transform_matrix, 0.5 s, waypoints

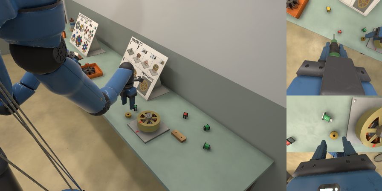R 554 -7 88, 0 -1 -100, -3 -100 1, 52. L 447 242 242, 52 0 -85, 1 -100 0, 30. Base. Camera -109 -683 836, 62 53 -59, 65 -76 1
right matrix: 0.999 -0.034 -0.005 0.554 -0.034 -0.999 -0.010 -0.007 -0.004 0.010 -1.000 0.088; gripper: 0.052
left matrix: 0.854 0.010 0.520 0.447 0.009 -1.000 0.004 0.242 0.520 0.001 -0.854 0.242; gripper: 0.030
base: 0.000 0.000 0.000

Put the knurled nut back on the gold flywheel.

right matrix: 1.000 -0.025 -0.002 0.550 -0.025 -1.000 0.003 -0.007 -0.002 -0.003 -1.000 0.014
left matrix: 0.854 0.009 0.521 0.447 0.009 -1.000 0.004 0.241 0.521 0.001 -0.854 0.242; gripper: 0.000
